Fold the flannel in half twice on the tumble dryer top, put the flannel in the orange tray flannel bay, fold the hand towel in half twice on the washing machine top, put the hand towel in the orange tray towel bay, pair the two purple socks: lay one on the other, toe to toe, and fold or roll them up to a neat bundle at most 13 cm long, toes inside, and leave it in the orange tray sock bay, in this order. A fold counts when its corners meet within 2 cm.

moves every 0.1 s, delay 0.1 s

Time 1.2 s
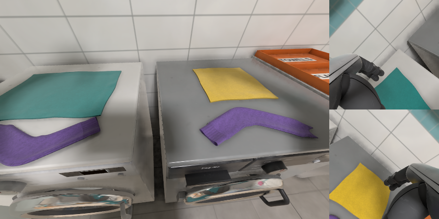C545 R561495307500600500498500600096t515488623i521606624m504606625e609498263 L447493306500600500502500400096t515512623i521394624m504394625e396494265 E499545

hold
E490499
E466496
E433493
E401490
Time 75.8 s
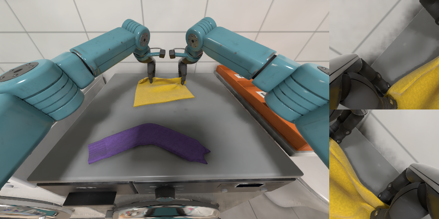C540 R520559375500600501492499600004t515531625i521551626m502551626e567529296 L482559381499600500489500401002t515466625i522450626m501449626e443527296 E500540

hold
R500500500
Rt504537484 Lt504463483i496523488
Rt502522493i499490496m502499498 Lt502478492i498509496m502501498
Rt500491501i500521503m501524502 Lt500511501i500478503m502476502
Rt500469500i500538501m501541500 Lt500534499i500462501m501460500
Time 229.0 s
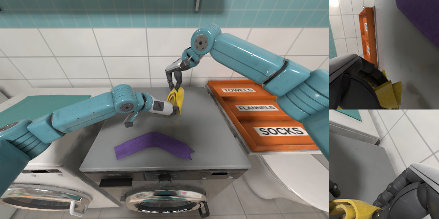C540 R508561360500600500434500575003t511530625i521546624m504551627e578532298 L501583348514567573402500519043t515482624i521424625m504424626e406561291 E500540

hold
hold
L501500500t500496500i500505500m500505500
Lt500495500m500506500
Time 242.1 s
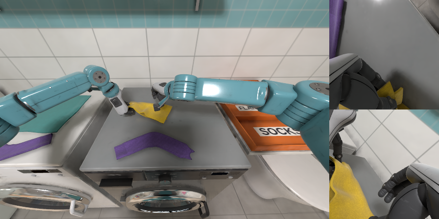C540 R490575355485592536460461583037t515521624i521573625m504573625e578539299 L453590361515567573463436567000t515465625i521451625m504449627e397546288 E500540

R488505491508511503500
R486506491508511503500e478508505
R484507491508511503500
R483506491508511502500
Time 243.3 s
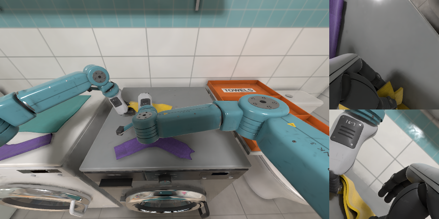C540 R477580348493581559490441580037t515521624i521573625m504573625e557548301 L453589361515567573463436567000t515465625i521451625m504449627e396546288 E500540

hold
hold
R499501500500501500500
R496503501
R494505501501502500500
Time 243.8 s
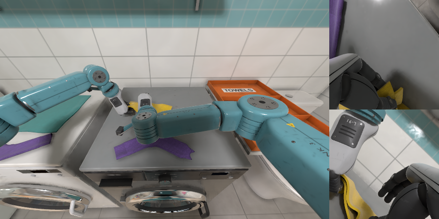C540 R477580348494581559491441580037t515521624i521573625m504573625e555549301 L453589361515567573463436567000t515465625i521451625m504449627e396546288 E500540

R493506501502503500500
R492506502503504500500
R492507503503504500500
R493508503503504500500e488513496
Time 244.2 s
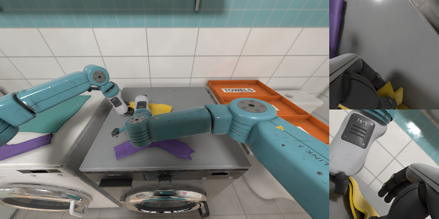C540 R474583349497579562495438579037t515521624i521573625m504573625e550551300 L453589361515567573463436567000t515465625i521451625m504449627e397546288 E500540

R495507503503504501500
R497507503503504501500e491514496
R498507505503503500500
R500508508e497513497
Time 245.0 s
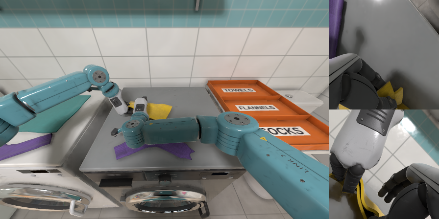C540 R473588356500576565501435576037t515521624i521573625m504573625e546560297 L453589361515567573463436567000t515465625i521451625m504449627e397546288 E500540

R503499511
R502500508
R501501506
hold
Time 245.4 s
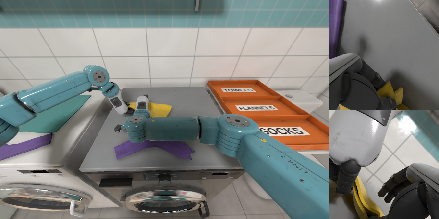C540 R474588360500576565501435576037t515521624i521573625m504573625e546562297 L453590361515567573463436567000t515465625i521451625m504449627e397546288 E500540

R500500501
hold
hold
R500500502
R501500504
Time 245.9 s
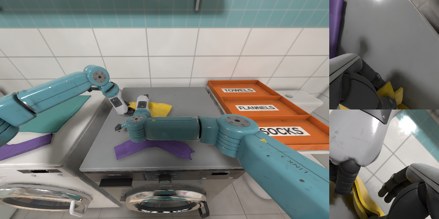C540 R474588360500576565501435576037t515521624i521573625m504573625e546562297 L453589361515567573463436567000t515465625i521451625m504449627e397546288 E500540

R503500504
R506500503
R509501499
R510501495
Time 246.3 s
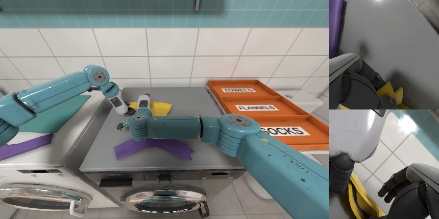C540 R476588361500576565501435576037t515521624i521573625m504573625e548562298 L453589361515567573463436567000t515465625i521451625m504449627e397546288 E500540

R512501494
R512500494
R512500494
R511500493
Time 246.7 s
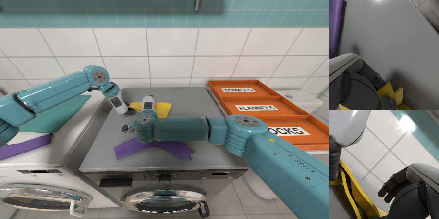C540 R481588358500576565501435576037t515521624i521573625m504573625e554563298 L453589361515567573463436567000t515465625i521451625m504449627e397546288 E500540

R511500493
R512501493
R512501493
R512500493
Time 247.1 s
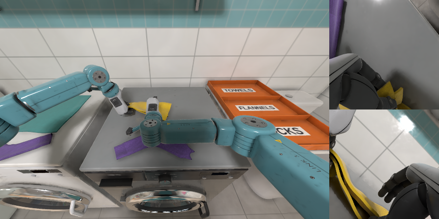C540 R486589355500576565501435576037t515521624i521573625m504573625e559564298 L453589361515567573463436567000t515465625i521451625m504449627e397546288 E500540

R512500493
R512500493
R511501494
R509501495e509498500
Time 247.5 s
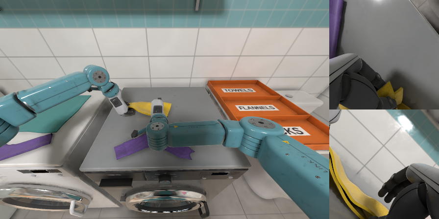C540 R491588352500576565501435576037t515521624i521573625m504573625e565564297 L453589361515567573463436567000t515465625i521451625m504449627e397546288 E500540

R507501496
R504500497
R502500498
hold
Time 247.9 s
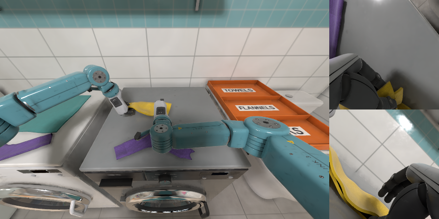C540 R493589351500576565500435576037t515521624i521573625m504573625e567564297 L453589361515567573463436567000t515465625i521451625m504449627e397546288 E500540

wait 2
Rt500505500i500496500m500495500
R500501501
Ri500496500m500495500
R500502501t500504500i500496500m500495500
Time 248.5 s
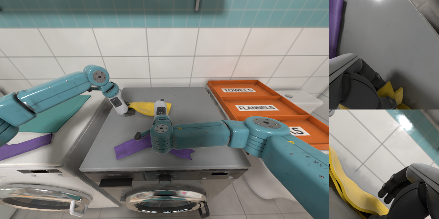C540 R493589351500576565501435576029t515524624i521570625m504569625e567564297 L453589361515567573463436567000t515465625i521451625m504449627e397546288 E500540

Rt500503500i500496500m500495500
R500502500t500503500i500496500m500495500
Rt500504500i500496500m500495500
R500501500i500496500m500495500
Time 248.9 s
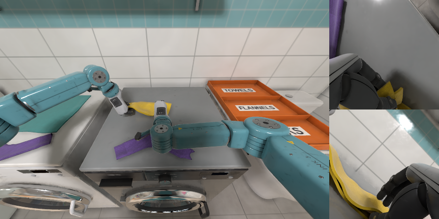C540 R493590351500576565501435576021t515528624i521565625m504563625e567564297 L453589361515567573463436567000t515465625i521451625m504449627e397546288 E500540

Rt500504500i500496500m500495500
Rt500504500i500496500m500495500
Rt500504500i500496500m500495500
Rt500504500i500496500m500495500
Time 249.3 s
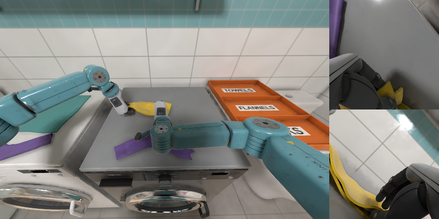C540 R493590351500576565501435576011t515532624i521560625m504557626e567564297 L453589361515567573463436567000t515465625i521451625m504449627e397546288 E500540

Rt500504500i500496500m500494500
Rt500504500i500496500m500494500
Rt500504500i500495500m500494500
Rt500504500i500495500m500495499
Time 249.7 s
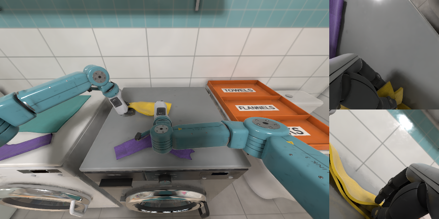C540 R493590351500576565501435576002t515536624i521556625m504551626e567564297 L453589361515567573463436567000t515465625i521451625m504449627e397546288 E500540

Rt500506500i500494500m500496499
Rt500504499i500494499
Rt500503499i499492498
Rt501518494i498488495m501493496
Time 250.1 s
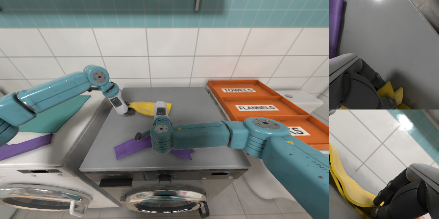C540 R493590351500576565501435576001t515535626i522553626m504549627e567564297 L453589361515567573463436567000t515465625i521451625m504449627e397546288 E500540

Rt503531488i497482492m501489494
Rt505540481i497477488m501486492
L500501500
Rt506536482 L500504500
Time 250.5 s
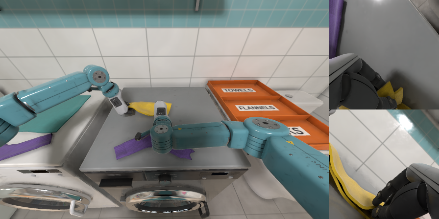C540 R493590351500576565501435576000t513539625i523549625m504549626e567564297 L453589361515567573463436567000t515465625i521451625m504449627e397546288 E500540

L500507500
L500508500
L500507500
hold
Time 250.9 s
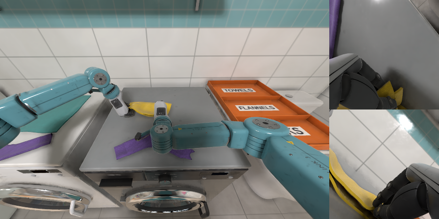C540 R493590351500576565501435576000t513539625i522549625m505549627e567564297 L453592361515567573463436567000t515465625i521451625m504449627e397548288 E500540

L500501500
hold
hold
Lt498496498i498522489
Lt494521501
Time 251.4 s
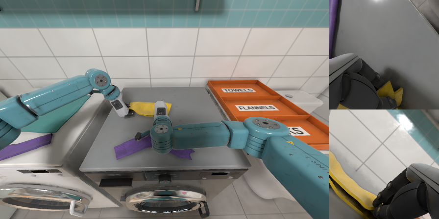C540 R493590351500576565501435576000t513539625i522549625m505549627e567564297 L453593361515567573463436567001t515466625i521451625m504449627e396548288 E500540

Lt492529501
Lt492529499
Lt495523497
Lt496520495
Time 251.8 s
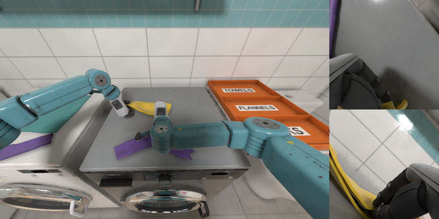C540 R493590351500576565501435576000t513539625i522549625m505549627e567564297 L453593361515567573463436567017t506499625i519471615m505463618e396548288 E500540

Lt497517495
Lt498512496
hold
hold
